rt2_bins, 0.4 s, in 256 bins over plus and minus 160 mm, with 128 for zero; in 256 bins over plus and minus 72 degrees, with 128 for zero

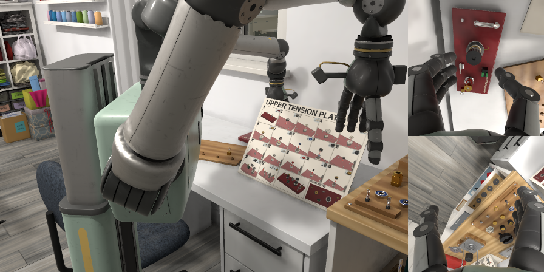R 467 -131 376, 0 0 -100, 0 100 0, 126, tips 0 -75 145, 23 74 147, 0 74 147, -23 74 147. L 379 727 131, 3 4 -100, -66 -75 -5, 65, tips 0 42 145, 23 -40 147, 0 -40 146, -23 -41 147. Base. Camera 260 -788 629, -12 93 -35, 99 11 -4

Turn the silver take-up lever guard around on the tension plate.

0 128 128 128 128 128 128 0 128 128 128 128 128 128 128 128 128 128 128 128 156 88 118 127 129 128 123 128 128 128 128 128 128 128 128 128 128 128 128 128 128 128
